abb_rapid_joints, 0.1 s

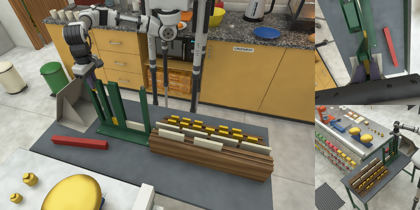R joints 73 105 -79 96 -74 99 -64, 708 -196 288, 0 0 -100, 100 0 0, 11. Torso joints 685. Base. Camera 1222 302 803, -65 -27 -71, -32 95 -6
MoveAbsJ [72.9,105.0,-78.9,96.0,-73.8,99.1,-64.0], vmax, fine, tool0;
g_MoveTo 10.8;
Set_torso [684.8];
Set_base [0.0,0.0,0.0];

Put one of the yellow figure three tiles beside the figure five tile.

MoveAbsJ [72.9,104.6,-79.2,96.4,-74.1,98.7,-63.9], vmax, fine, tool0;
g_MoveTo 0.0;
